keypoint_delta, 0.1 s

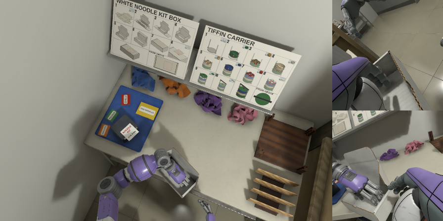R 132 1399 49, -71 55 43, 52 0 85, 96, tips 15 -19 119, 21 106 124, 4 106 125, -12 106 122. L 53 1492 229, 9 99 8, -70 1 71, 80, tips 15 4 125, 21 -85 125, 4 -96 125, -12 -93 121. Base. Camera 2332, 0 92 39, 100 1 0

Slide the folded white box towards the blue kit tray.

R499501500499500501499500501t500507504i500498501m500498501r500498500 L500501500513500486488500512t500490499i500508500m500511500r500513500 B500500500
